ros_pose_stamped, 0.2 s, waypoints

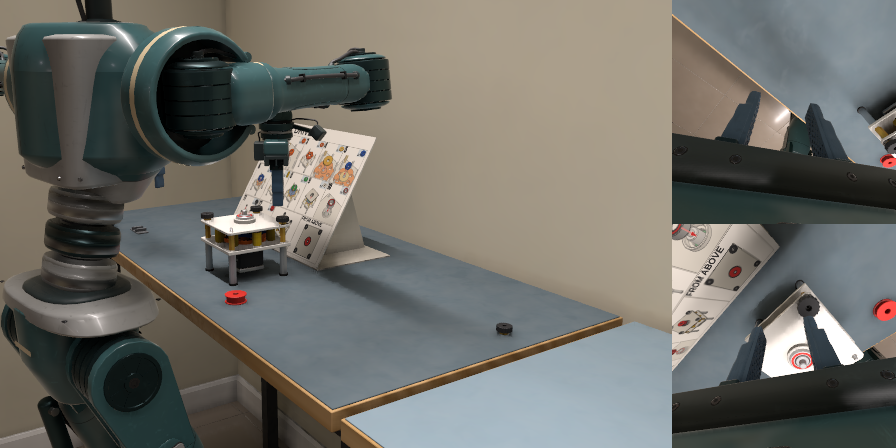R 418 73 154, 1 0 -100, -65 -76 -1, 42. L 296 374 162, 0 0 -100, 34 -94 0, 50. Base. Camera -480 -1050 455, 67 71 -24, 73 -69 0
right_pose: {position: {x: 0.4180, y: 0.0733, z: 0.1542}, orientation: {x: -0.938, y: 0.348, z: -0.003, w: 0.004}}
right_gripper: {position: 0.0421}
left_pose: {position: {x: 0.2961, y: 0.3743, z: 0.1624}, orientation: {x: 0.985, y: 0.173, z: 0.001, w: 0.002}}
left_gripper: {position: 0.0502}
base: {forward: 0.0000, left: 0.0000, turn_left: 0.000}

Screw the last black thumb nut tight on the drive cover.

right_pose: {position: {x: 0.4176, y: 0.0422, z: 0.1532}, orientation: {x: -0.962, y: 0.273, z: -0.001, w: 0.000}}
left_pose: {position: {x: 0.2962, y: 0.3741, z: 0.1624}, orientation: {x: 0.986, y: 0.169, z: 0.001, w: 0.000}}
base: {forward: -0.0001, left: 0.0001, turn_left: 0.000}
